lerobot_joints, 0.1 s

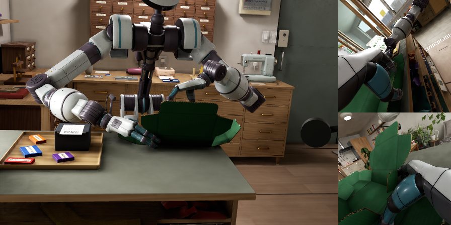R joints 57 54 -42 100 105 -28 12, 733 -162 878, -4 85 -52, 98 13 13, 119, tips 30 -25 144, 30 138 149, 6 138 150. L joints 63 40 -39 125 73 -63 -28, 591 3 954, 25 -26 -93, -9 95 -29, 57, tips 21 -20 153, 30 -96 154, 5 -99 154. Torso joints 435. Base. Camera 2173 -510 1361, -93 27 -24, 27 96 6
{"right_j1.pos": 56.5, "right_j2.pos": 53.9, "right_j3.pos": -41.8, "right_j4.pos": 100.1, "right_j5.pos": 105.5, "right_j6.pos": -28.3, "right_j7.pos": 12.5, "right_grip.pos": 100, "right_thumb_x.pos": 30.4, "right_thumb_y.pos": -24.7, "right_thumb_z.pos": 144.5, "right_index_x.pos": 29.8, "right_index_y.pos": 137.5, "right_index_z.pos": 148.9, "right_middle_x.pos": 5.6, "right_middle_y.pos": 138.4, "right_middle_z.pos": 149.8, "left_j1.pos": 63.1, "left_j2.pos": 40.2, "left_j3.pos": -38.8, "left_j4.pos": 125.3, "left_j5.pos": 72.5, "left_j6.pos": -63.2, "left_j7.pos": -27.8, "left_grip.pos": 48, "left_thumb_x.pos": 21.2, "left_thumb_y.pos": -20.5, "left_thumb_z.pos": 152.9, "left_index_x.pos": 29.9, "left_index_y.pos": -95.8, "left_index_z.pos": 154.3, "left_middle_x.pos": 5.3, "left_middle_y.pos": -99.0, "left_middle_z.pos": 154.3, "t1.pos": 434.9, "forward.pos": 0.0, "left.pos": 0.0, "turn_left.pos": 0.0}

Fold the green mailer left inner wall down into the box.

{"right_j1.pos": 55.0, "right_j2.pos": 53.2, "right_j3.pos": -40.8, "right_j4.pos": 100.2, "right_j5.pos": 106.1, "right_j6.pos": -27.1, "right_j7.pos": 9.3, "right_grip.pos": 100, "right_thumb_x.pos": 17.3, "right_thumb_y.pos": -27.7, "right_thumb_z.pos": 142.0, "right_index_x.pos": 30.2, "right_index_y.pos": 138.0, "right_index_z.pos": 149.1, "right_middle_x.pos": 5.5, "right_middle_y.pos": 138.2, "right_middle_z.pos": 149.9, "left_j1.pos": 67.4, "left_j2.pos": 42.0, "left_j3.pos": -36.1, "left_j4.pos": 118.6, "left_j5.pos": 86.2, "left_j6.pos": -67.4, "left_j7.pos": -36.5, "left_grip.pos": 47, "left_thumb_x.pos": 21.2, "left_thumb_y.pos": -20.5, "left_thumb_z.pos": 152.9, "left_index_x.pos": 29.9, "left_index_y.pos": -95.9, "left_index_z.pos": 154.3, "left_middle_x.pos": 5.3, "left_middle_y.pos": -96.0, "left_middle_z.pos": 154.0, "t1.pos": 434.5, "forward.pos": 0.0, "left.pos": 0.0, "turn_left.pos": 0.0}
